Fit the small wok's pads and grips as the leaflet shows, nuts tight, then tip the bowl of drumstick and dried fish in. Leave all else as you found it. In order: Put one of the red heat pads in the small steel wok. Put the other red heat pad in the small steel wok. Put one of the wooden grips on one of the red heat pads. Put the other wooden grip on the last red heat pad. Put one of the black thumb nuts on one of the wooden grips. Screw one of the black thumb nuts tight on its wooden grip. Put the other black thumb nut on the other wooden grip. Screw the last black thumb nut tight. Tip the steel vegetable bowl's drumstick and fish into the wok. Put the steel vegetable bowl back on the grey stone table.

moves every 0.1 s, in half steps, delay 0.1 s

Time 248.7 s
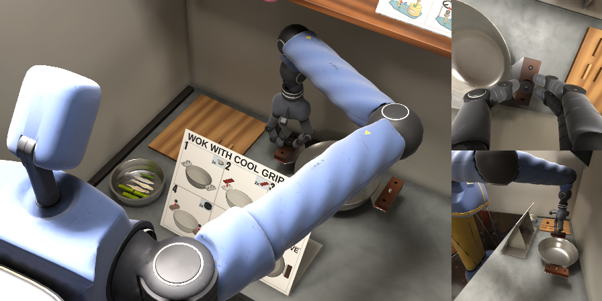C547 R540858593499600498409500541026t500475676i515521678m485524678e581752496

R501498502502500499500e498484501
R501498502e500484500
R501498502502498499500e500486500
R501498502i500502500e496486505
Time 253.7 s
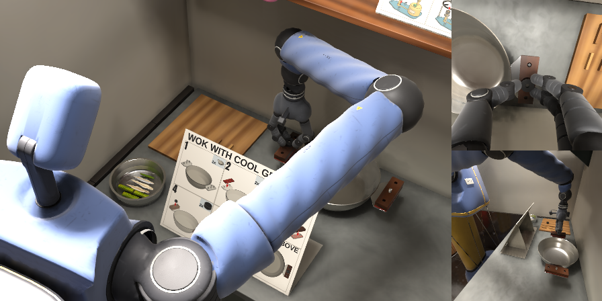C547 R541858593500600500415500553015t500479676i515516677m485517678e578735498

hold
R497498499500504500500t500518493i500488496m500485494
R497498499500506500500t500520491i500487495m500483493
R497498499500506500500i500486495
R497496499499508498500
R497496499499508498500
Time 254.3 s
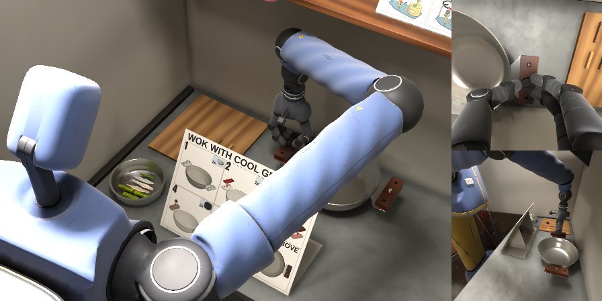C547 R542858593500600500416499555015t500479676i515516677m485517678e578735498

R497496499500508500500
hold
R497496499502504499500
hold
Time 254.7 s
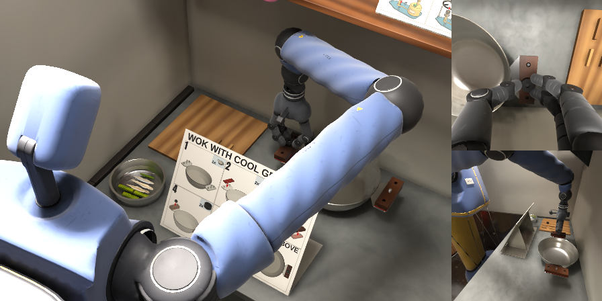C547 R542858594500600500419500558015t500479676i515516678m485517678e579735498

R497496499500506500500
hold
hold
R496496497499504498500
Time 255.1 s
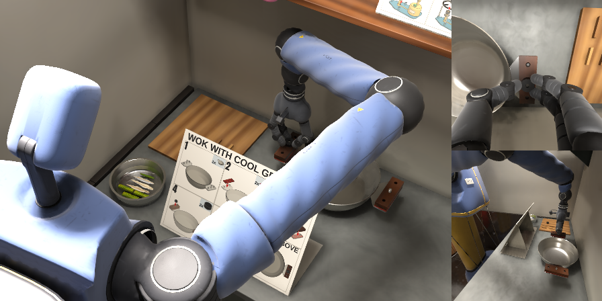C547 R542858594500600500420499560015t500479676i515516678m485517678e579736498

R496496497499508498500
R496496497500508500500
R496496497500506500500
hold
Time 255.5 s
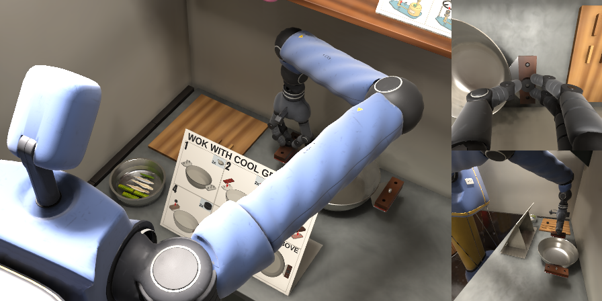C547 R541858593500600500422500562015t500479676i515516678m485517678e579736498

hold
R496496497500506500500
R496496497500508500500
R496496497502508499500
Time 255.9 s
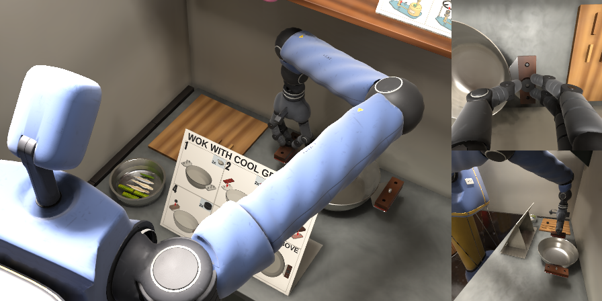C547 R541858593500600500423500564015t500479676i515516678m485517678e579736498

R497496499502508499500
R497498499499510498500
R496498497499510498500
R496498497500508500500
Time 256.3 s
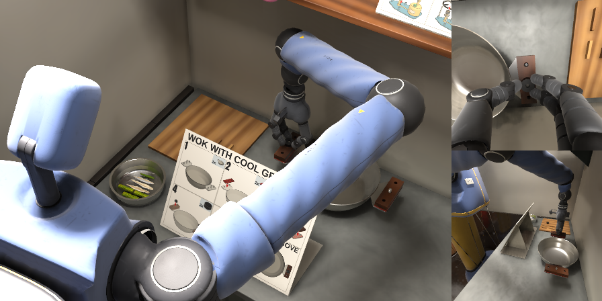C547 R541858593500600500427500568015t500479676i515516678m485517678e579737498

R496498497500508500500
R497498499500510500500
R497496499500510500500
R497496499500510500500
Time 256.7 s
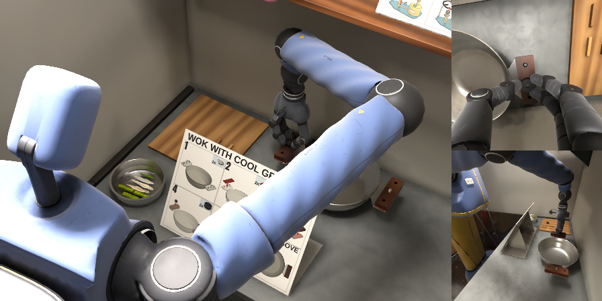C547 R541858593500600500430500571015t500479676i515516678m485517678e579737497

R496496497500508500500
R496496497500506500500
R497496499499506498500
hold
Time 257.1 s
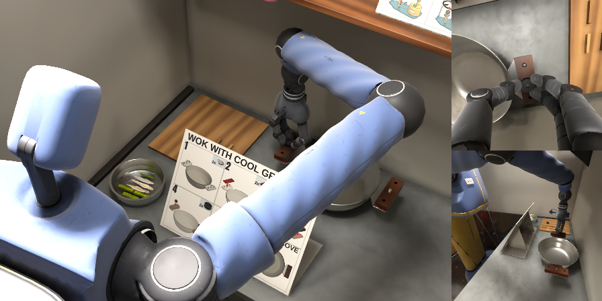C547 R541858593500600500433499575015t500479676i515516678m485517678e579738497

R496496497500504500500
hold
R497496499500506500500
R497496499500508500500e494494506
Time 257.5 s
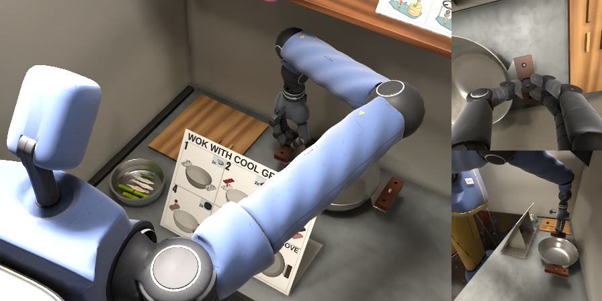C547 R541858593500600500435500576015t500479676i515516678m485517678e579738497

R497496499502508499500e492486507
hold
hold
hold
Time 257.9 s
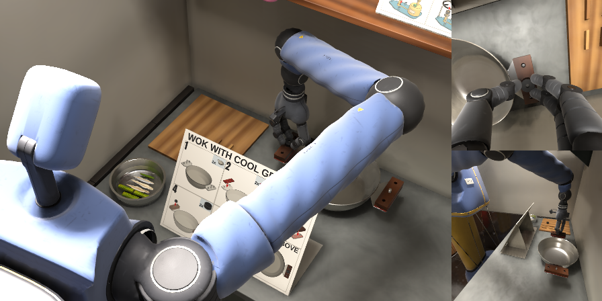C547 R541858593500600501437499578015t500479676i515516678m485517678e579735498

hold
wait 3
R497496499499506498500
R496496497499510498500
R496496497500512500500
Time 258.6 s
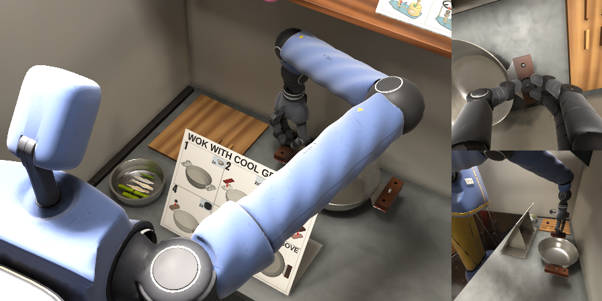C547 R541858593500600501438500578015t500479676i515516678m485517678e579736498

R497496499500512500500
R497496499500512500500
R496496497500512500500
R496496497500512500500
